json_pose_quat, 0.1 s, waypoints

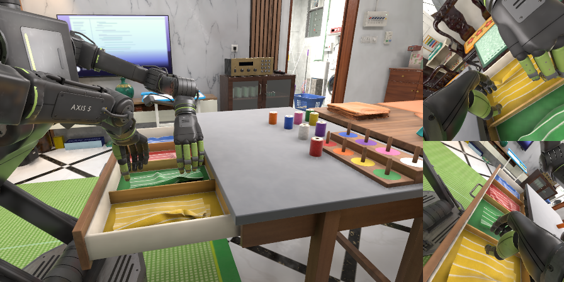R 303 -103 752, 0 0 -100, -11 99 0, 33, tips 15 23 125, 21 71 125, 4 71 125, -12 72 122, -28 74 109. L 448 -75 754, 0 1 -100, -12 99 1, 35, tips 15 -23 124, 21 -72 126, 4 -72 125, -13 -72 122, -28 -74 109. Base. Camera 521 -692 1041, 1 94 -33, 100 -2 -2
{"right": {"position": [0.303, -0.103, 0.752], "rotation": [0.001, -0.057, 0.998, 0.002], "gripper": 0.033, "thumb": [0.015, 0.023, 0.125], "index": [0.021, 0.071, 0.125], "middle": [0.004, 0.071, 0.125], "ring": [-0.012, 0.072, 0.122], "little": [-0.028, 0.074, 0.109]}, "left": {"position": [0.448, -0.075, 0.754], "rotation": [0.000, -0.058, 0.998, 0.003], "gripper": 0.035, "thumb": [0.015, -0.023, 0.124], "index": [0.021, -0.072, 0.126], "middle": [0.004, -0.072, 0.125], "ring": [-0.013, -0.072, 0.122], "little": [-0.028, -0.074, 0.109]}, "base": [0.000, 0.000, 0.000]}

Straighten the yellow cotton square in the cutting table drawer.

{"right": {"position": [0.303, -0.133, 0.752], "rotation": [-0.003, -0.035, 0.999, 0.002], "gripper": 0.031, "thumb": [0.015, 0.024, 0.124], "index": [0.021, 0.070, 0.125], "middle": [0.004, 0.070, 0.125], "ring": [-0.012, 0.070, 0.122], "little": [-0.028, 0.072, 0.109]}, "left": {"position": [0.458, -0.105, 0.754], "rotation": [0.001, -0.034, 0.999, 0.001], "gripper": 0.031, "thumb": [0.015, -0.027, 0.124], "index": [0.021, -0.068, 0.125], "middle": [0.004, -0.070, 0.125], "ring": [-0.013, -0.070, 0.122], "little": [-0.028, -0.073, 0.109]}, "base": [0.000, -0.001, 0.000]}
